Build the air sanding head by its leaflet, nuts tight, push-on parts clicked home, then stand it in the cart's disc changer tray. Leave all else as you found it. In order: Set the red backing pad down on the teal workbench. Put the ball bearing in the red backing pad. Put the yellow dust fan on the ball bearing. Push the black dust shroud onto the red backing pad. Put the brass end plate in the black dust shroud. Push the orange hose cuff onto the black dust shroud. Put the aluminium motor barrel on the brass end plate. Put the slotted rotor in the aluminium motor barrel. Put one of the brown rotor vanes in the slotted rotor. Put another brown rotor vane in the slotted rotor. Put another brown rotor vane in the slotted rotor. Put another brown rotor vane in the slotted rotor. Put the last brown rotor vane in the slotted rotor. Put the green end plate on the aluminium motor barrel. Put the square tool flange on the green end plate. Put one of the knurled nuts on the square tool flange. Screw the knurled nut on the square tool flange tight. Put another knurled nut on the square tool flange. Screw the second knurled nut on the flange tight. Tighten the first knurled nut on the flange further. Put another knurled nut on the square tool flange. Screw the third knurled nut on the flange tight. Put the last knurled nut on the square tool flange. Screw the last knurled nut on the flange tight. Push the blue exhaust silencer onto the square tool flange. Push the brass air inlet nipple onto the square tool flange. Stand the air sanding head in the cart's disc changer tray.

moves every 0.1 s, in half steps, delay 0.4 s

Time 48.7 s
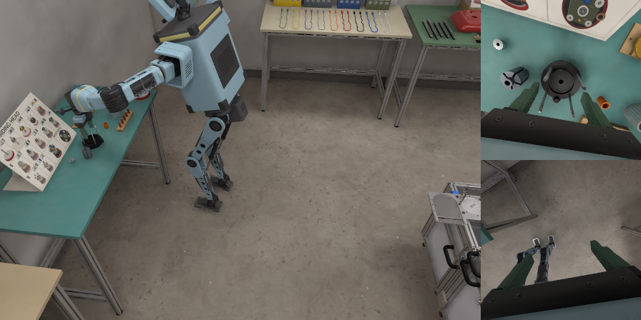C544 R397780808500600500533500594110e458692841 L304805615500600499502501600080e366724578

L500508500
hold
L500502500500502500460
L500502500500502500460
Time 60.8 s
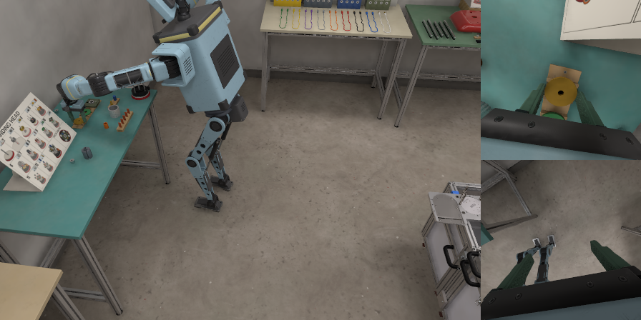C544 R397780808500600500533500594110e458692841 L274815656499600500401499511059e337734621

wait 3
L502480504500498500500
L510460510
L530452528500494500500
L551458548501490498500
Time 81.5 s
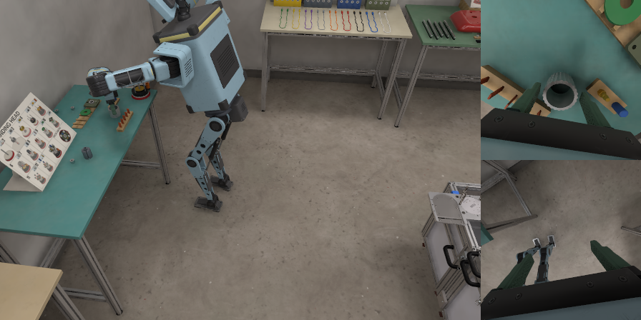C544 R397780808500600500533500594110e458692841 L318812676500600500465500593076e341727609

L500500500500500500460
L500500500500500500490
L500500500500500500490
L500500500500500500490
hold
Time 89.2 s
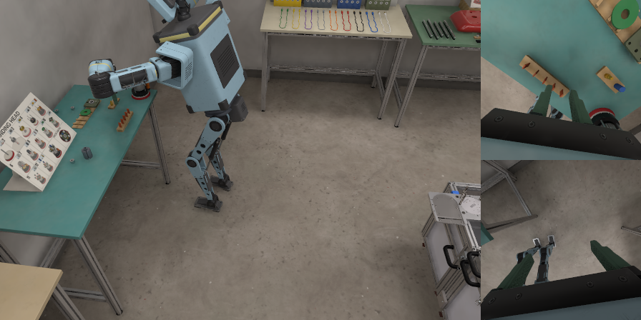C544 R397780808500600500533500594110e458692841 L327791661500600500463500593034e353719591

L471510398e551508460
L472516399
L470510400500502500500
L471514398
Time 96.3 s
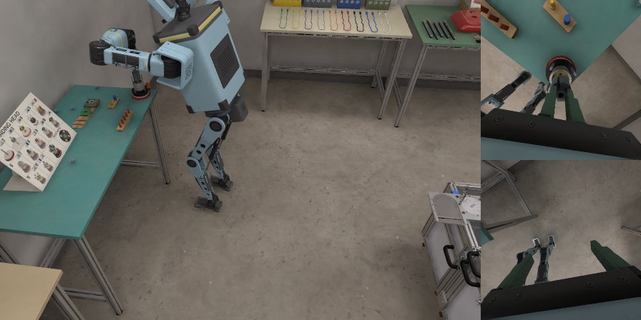C544 R397780808500600500533500594110e458692841 L344779726500600500464500593018e334710652

L500508500
L500508500
L500508500
L500506500
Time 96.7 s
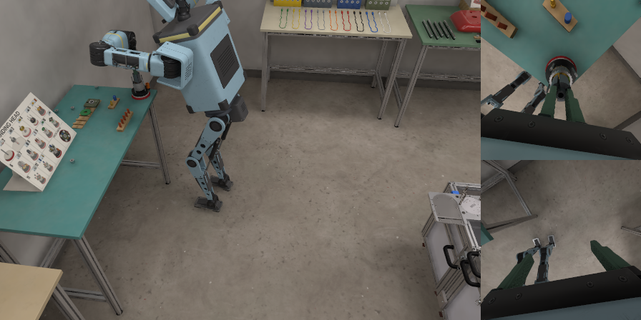C544 R397780808500600500533500594110e458692841 L345782727500600500464500593018e334712653

hold
hold
L500514500
L500530500
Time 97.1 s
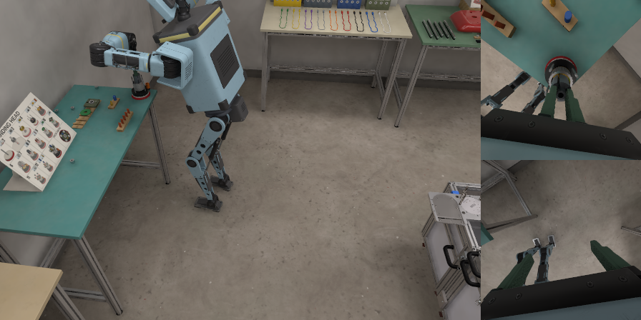C544 R397780808500600500533500594110e458692841 L344784726500600500464500593018e334713653

L500542500e499516506
L502542501
L502536501
L500528500
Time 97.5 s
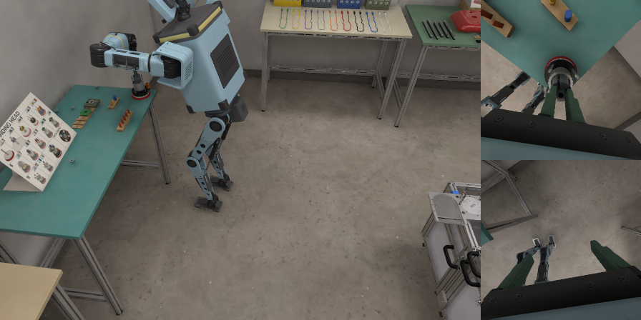C544 R397780808500600500533500594110e458692841 L344787726500600500464500593018e334715653

L500514500
hold
hold
L500500500500498500510
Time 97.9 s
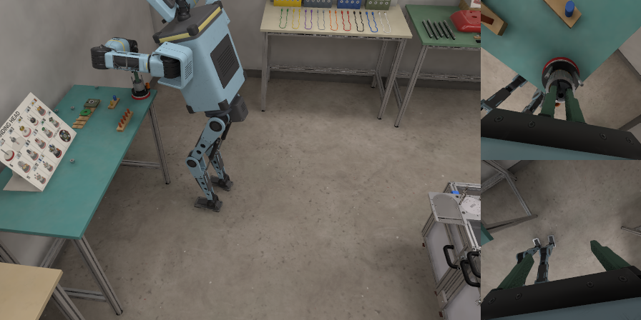C544 R397780808500600500533500594110e458692841 L344795727500600500464500593018e334718654

L500500500500498500508
hold
L500502500
L500490500
L500470500
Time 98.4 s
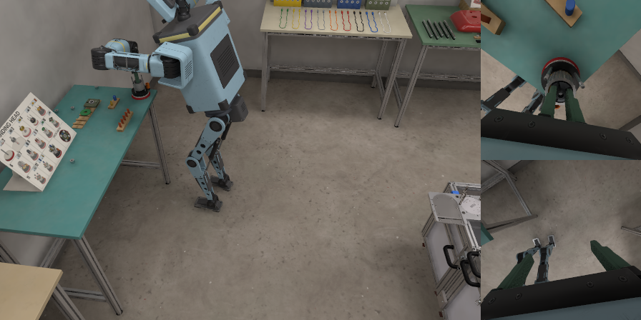C544 R397780808500600500533500594110e458692841 L344795727500600500463500593026e334719654

L498452487502502501500
L497444469500506500500
L494460441501510498500
L491488419501512498500
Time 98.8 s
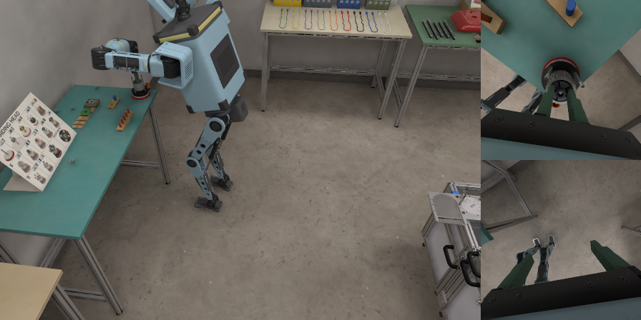C544 R397780808500600500533500594110e458692841 L344793727500600500463500593026e334717654

L488510404500514500500e505498406
L490518400500516500500e510502405
L490522400498516499488e516506403
L490528400498516499500
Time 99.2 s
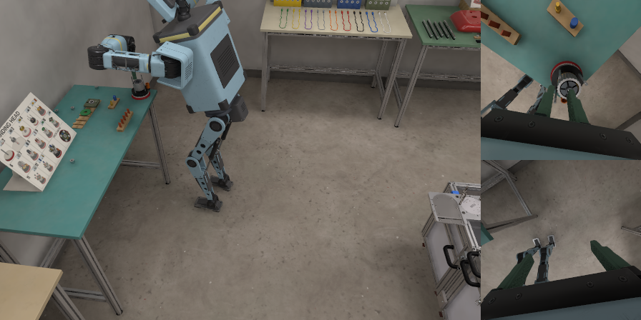C544 R397780808500600500533500594110e458692841 L343785715500600501469499595026e334713641

L488526404500514500500
L489528402500514500500
L488526404500516500500
L491528403498516499500
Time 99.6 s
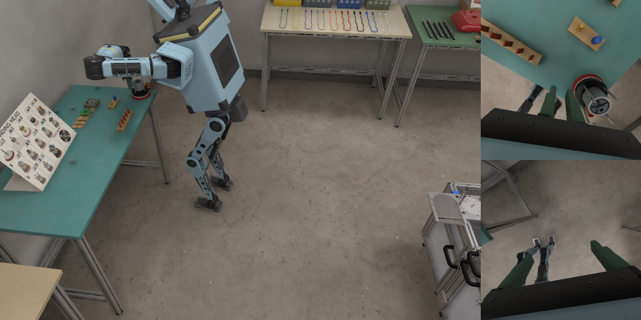C544 R397780808500600500533500594110e458692841 L342789693500600501481499598014e337714619

L489528402497514501500e554512413
L489526402499514502500e560510423
L491524407500514500500
L491524414500514500500
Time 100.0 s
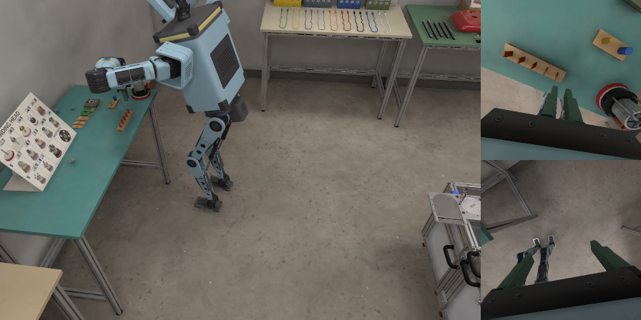C544 R397780808500600500533500594110e458692841 L340796672500600501492499600014e347719599

L491522426498512499500
L493516443498508499500
L495510465
L497504485499502502500
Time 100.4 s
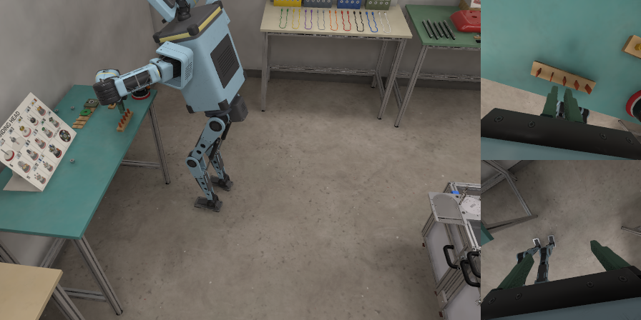C544 R397780807500600500533500594110e458692841 L338801652500600501503499600014e361722583

hold
hold
L500500500
L498506499
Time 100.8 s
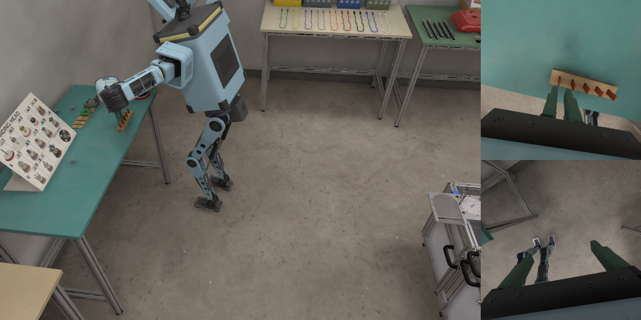C544 R397780808500600500533500594110e458692841 L337804643500600500507500600014e367723578

L496518495
L494526494
L497528498
L500520500
hold
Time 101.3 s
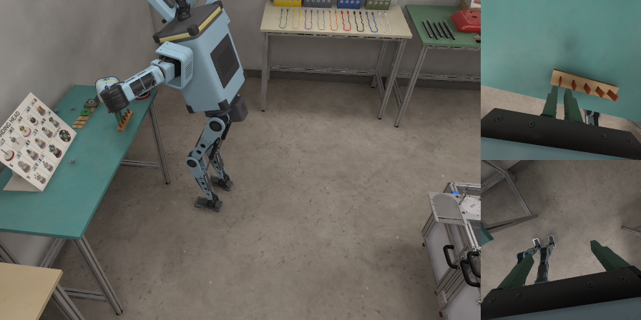C544 R397780808500600500533500594110e458692841 L337804643500600500507500600014e367724578

hold
L498500499500500500486
hold
L500500500
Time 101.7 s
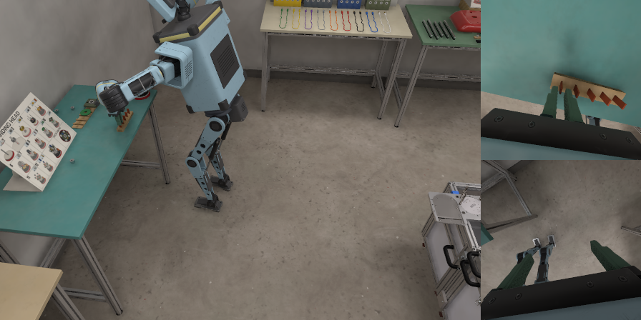C544 R397780808500600500533500594110e458692841 L336809643500600500507500600014e366725578

hold
hold
hold
L500478500
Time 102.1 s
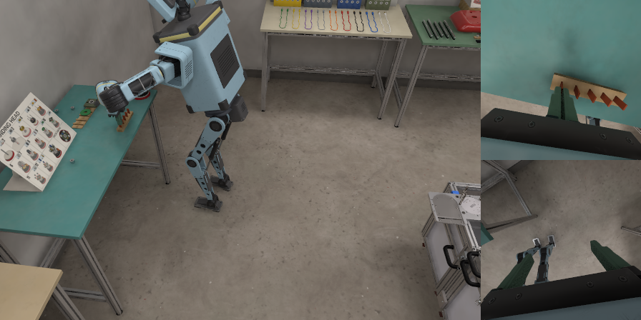C544 R397780808500600500533500594110e458692841 L336809643500600500507500600002e366725578

L499452502
L502432513
L506424531498498499500
L511438561498496499500e459468532
L514458589498494499500
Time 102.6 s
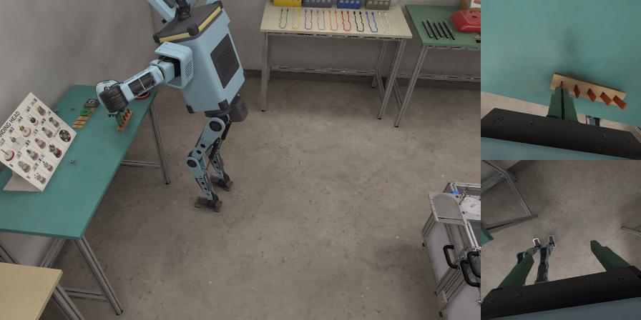C544 R397780808500600500533500594110e458692841 L336806643500600500507500600002e367724577

L518468602500492500500
L519470605501490498500
L520472603501490498500
L520474603502492501500e442474594
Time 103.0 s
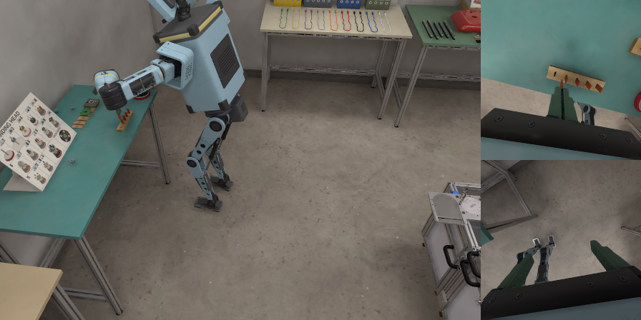C544 R397780807500600500533500594110e458692841 L338792652500600500505500600002e359718584

L520474603502492501500e450474600
L518472602500492500500e458474603
L520472603501492498500e466478605
L520474603503492499500e475480605
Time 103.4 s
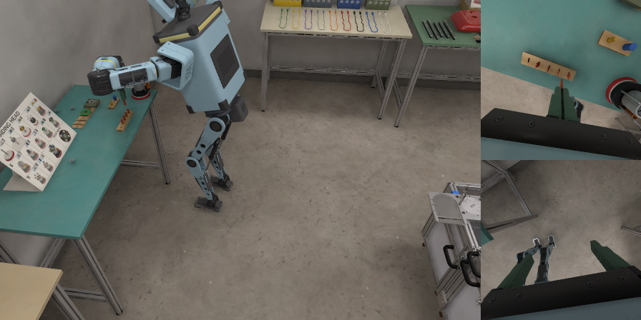C544 R397780807500600500533500594110e458692841 L341786675500600499498501600002e345713603

L520480603502492501500e481484606
L517482604502492501500e488488606
L517490599500492500500e494494600
L516498590500492500500e500500590
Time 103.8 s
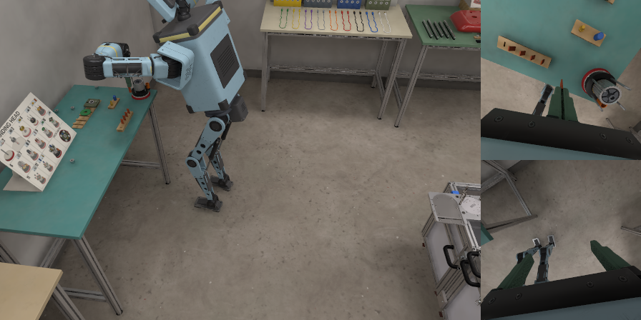C544 R397780808500600500533500594110e458692841 L345780697501600500492501600002e337708626

L513504570502494501500e503504568
L508510546e503504543
L503510523e501508523
Le501502507
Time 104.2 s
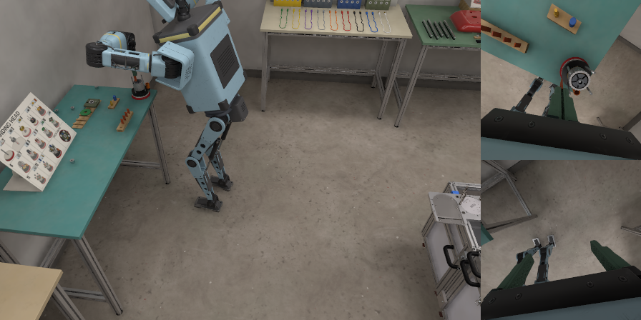C544 R397780808500600500533500594110e458692841 L349777719500600499486501599002e335706648

L500500500
hold
L501502498
L500506500500498500500
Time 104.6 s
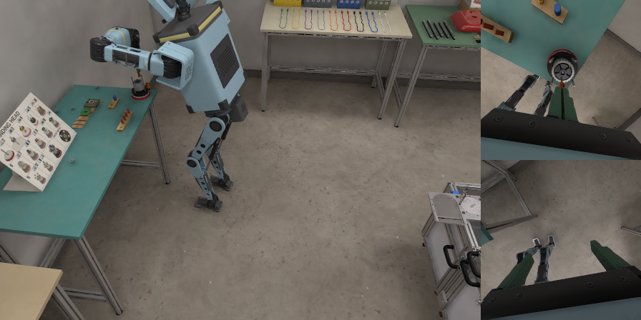C544 R397780808500600500533500594110e458692841 L350778728500600500484500599002e335707655

L500510500
L502512501
L503510499
L501510498500498500500
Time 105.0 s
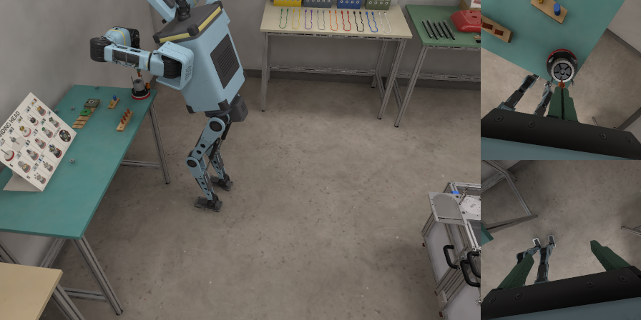C544 R397780808500600500533500594110e458692841 L350778728500600500484500599002e335707655

L500512500
L500512500
L500510500
L500510500
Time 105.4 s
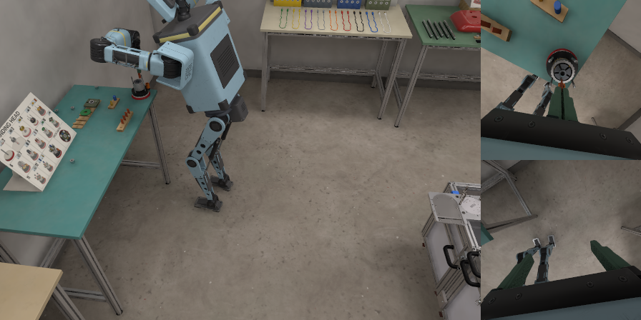C544 R397780808500600500533500594110e458692841 L350781728500600500483500599002e335708655

L500512500
L497510501
L497510501
L498510499
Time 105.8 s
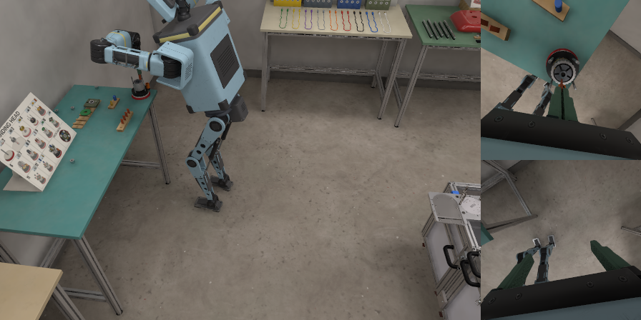C544 R397780808500600500533500594110e458692841 L350783728500600500482500598002e335710655

L500512500
L500510500
L500508500
hold
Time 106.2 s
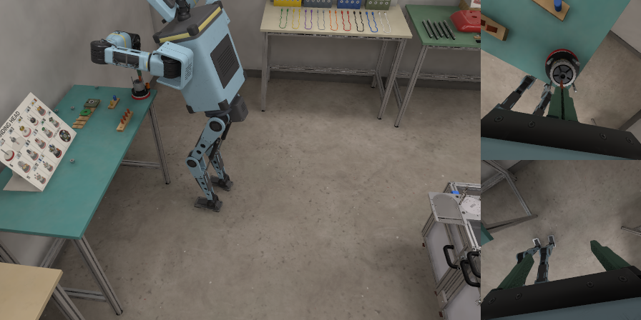C544 R397780808500600500533500594110e458692841 L350786728500600500482500598002e335711655

hold
L500500500
hold
L500510500
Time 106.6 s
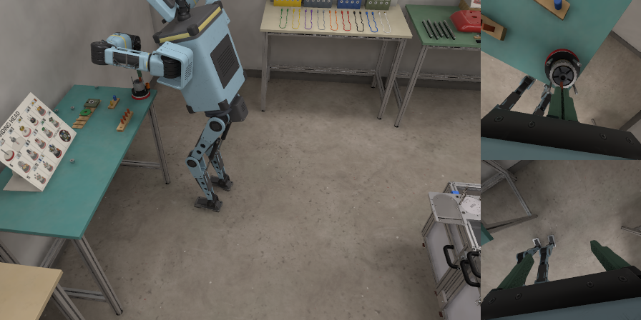C544 R397780808500600500533500594110e458692841 L350788728500600500482500598002e334712656

L500526500
L500536500
L500536500
L500526500
hold
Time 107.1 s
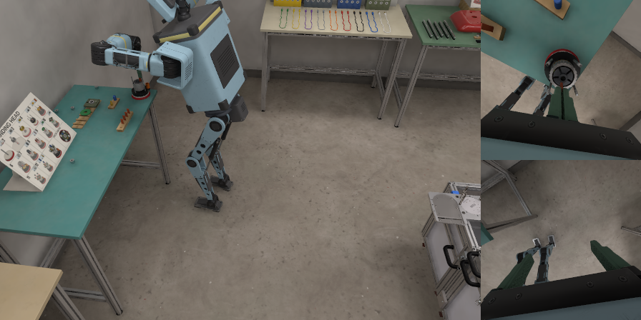C544 R397780808500600500533500594110e458692841 L350790728500600500482500598002e334714656

hold
L500500500500500500510
L500500500500500500507
hold
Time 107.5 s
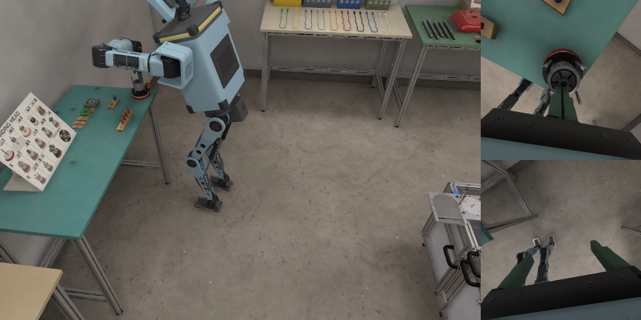C544 R397780808500600500533500594110e458692841 L350795728500600500482500598002e334717657

hold
L500496500
L500478500
L499458497
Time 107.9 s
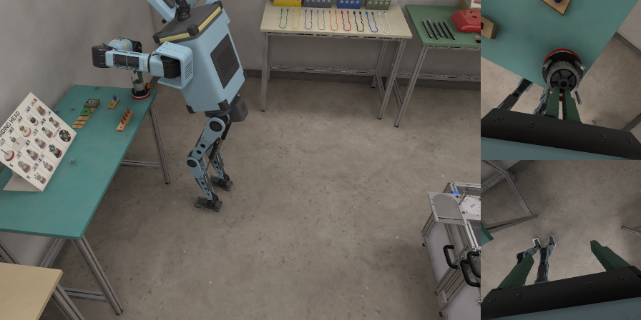C544 R397780808500600500533500594110e458692841 L350795728500600500482500598008e334717657

L494448474500502500500
L488452447498506499500
L483476421500508500500e498478418
L479504403500508500500e501492402
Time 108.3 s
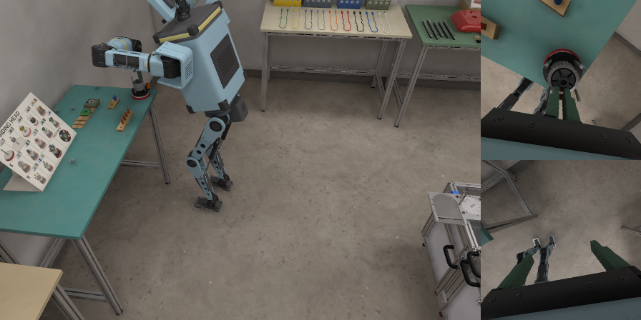C544 R397780808500600500533500594110e458692841 L350791727500600500482500598008e334714656

L479520396498510499500e505508397
L479524396498510499506e513512397
L480530397500510500500e520516396
L480532397500510500500e527518396
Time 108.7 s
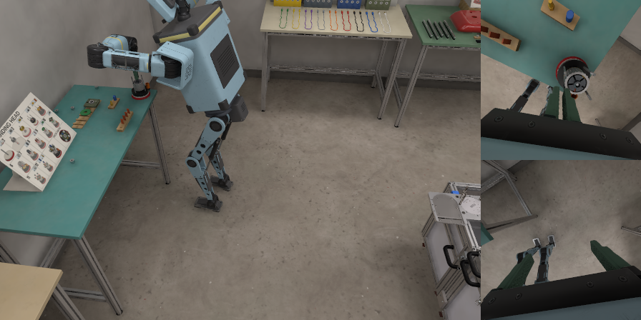C544 R397780808500600500533500594110e458692841 L347786712500600500487500599008e334710639

L480532397498510499500e533518401
L479530399498510499500e540518405
L478530400500510500500e548522408
L478530398500508500500e556518405
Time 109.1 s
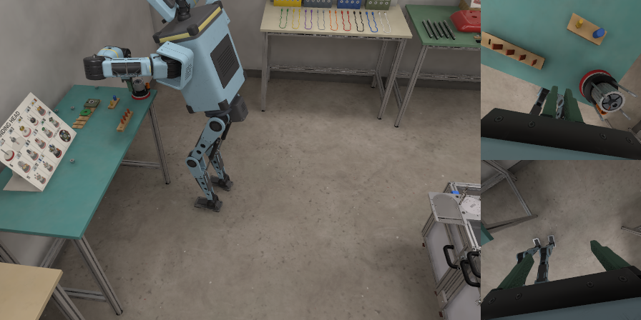C544 R397780808500600500533500594110e458692841 L343792689500600500495500600014e339714616

L481528404500508500500
L483526412500508500500
L487520430497508501500
L488516447
